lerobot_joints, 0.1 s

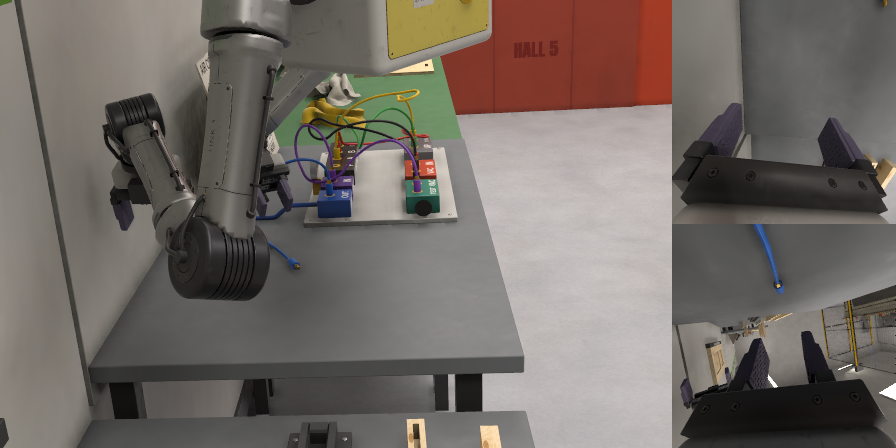R joints 62 25 -113 76 132 -70 57, 350 -92 105, -75 38 -54, -45 -89 0, 42. L joints -11 23 -10 134 30 -104 -32, 307 223 187, 13 -20 -97, -86 -51 -1, 94. Torso joints 545. Base. Camera -772 1081 665, 60 -72 -35, -78 -62 -6
{"right_j1.pos": 62.0, "right_j2.pos": 25.3, "right_j3.pos": -113.0, "right_j4.pos": 76.2, "right_j5.pos": 132.3, "right_j6.pos": -70.5, "right_j7.pos": 56.9, "right_grip.pos": 45, "left_j1.pos": -11.0, "left_j2.pos": 23.5, "left_j3.pos": -9.9, "left_j4.pos": 133.8, "left_j5.pos": 30.5, "left_j6.pos": -103.9, "left_j7.pos": -31.5, "left_grip.pos": 100, "t1.pos": 545.4, "forward.pos": 0.0, "left.pos": 0.0, "turn_left.pos": 0.0}

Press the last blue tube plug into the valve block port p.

{"right_j1.pos": 57.9, "right_j2.pos": 22.1, "right_j3.pos": -113.1, "right_j4.pos": 67.9, "right_j5.pos": 131.8, "right_j6.pos": -70.9, "right_j7.pos": 52.3, "right_grip.pos": 45, "left_j1.pos": -10.9, "left_j2.pos": 23.4, "left_j3.pos": -9.9, "left_j4.pos": 133.7, "left_j5.pos": 30.5, "left_j6.pos": -103.9, "left_j7.pos": -31.5, "left_grip.pos": 100, "t1.pos": 545.6, "forward.pos": 0.1, "left.pos": 0.0, "turn_left.pos": 0.0}
